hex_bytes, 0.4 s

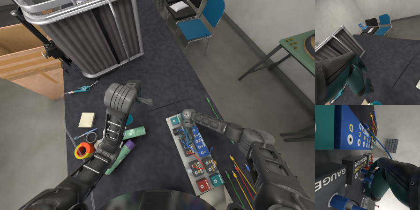R 181 812 19, -60 53 -60, 70 0 -71, 2, tips 17 34 106, 21 57 109, 6 45 62, -10 43 55. L -91 476 235, 0 100 0, 0 0 -100, 11, tips 18 -28 106, 18 -65 107, 6 -43 75, -10 -41 66. Base. Head 0 69. Camera 895, 0 93 36, 100 0 0

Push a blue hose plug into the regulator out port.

85E8377F4800800800FFF800800800800800800800800800800800800800800800800800800E1B800800800800800800800800800800800800800800800800800
